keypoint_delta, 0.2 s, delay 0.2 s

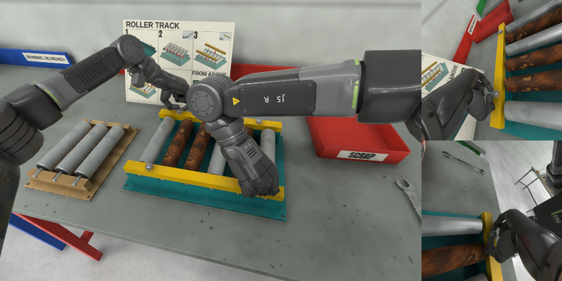R 80 387 230, 0 100 0, 71 0 -71, 5, tips 17 33 106, 18 60 108, 7 45 63, -10 43 56, -22 42 51. L -111 384 513, 0 100 1, -96 0 -27, 0, tips 13 -40 103, 17 -61 112, 6 -45 63, -10 -43 56, -22 -42 51. Base. Camera 454, -2 71 70, 100 3 0

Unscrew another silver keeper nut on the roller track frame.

R501499497497500485502500516t500504498i501493497m500500500r500499500l501499500 L496503491508499485492499507t505501501i503514491m500501501r500500500l501500500 B500500501
